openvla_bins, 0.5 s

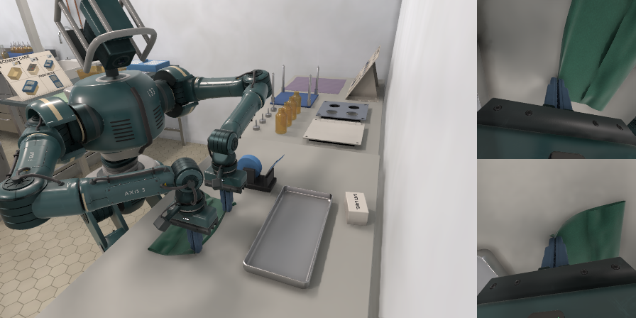R -104 216 760, 4 87 48, -91 -17 37, 1. L -32 139 896, 3 88 48, -91 -17 37, 2. Base. Camera 1440, -5 -88 -48

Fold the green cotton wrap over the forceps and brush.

123 117 125 126 130 125 5 121 117 124 127 130 125 8 128 128 128
